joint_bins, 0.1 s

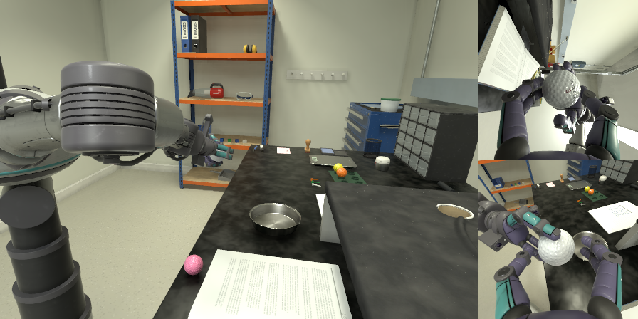R joints 129 68 41 131 21 24 -10, 383 -155 251, 77 48 -42, 53 -85 0, 54, tips 0 -34 96, 8 31 97, -8 31 97. L joints 60 6 116 69 134 38 -77, 385 -147 246, 0 -100 0, 0 0 100, 37, tips 0 28 96, 8 -21 97, -8 -20 97. Torso joints 320. Camera 65 -697 433, 55 78 -30, 82 -57 2

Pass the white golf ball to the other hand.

131 129 126 129 130 128 126 164 128 128 128 128 128 128 128 128 128 128 130 128 130 128 128 128 69 128 128 128 128 128 128 128 128 128 128
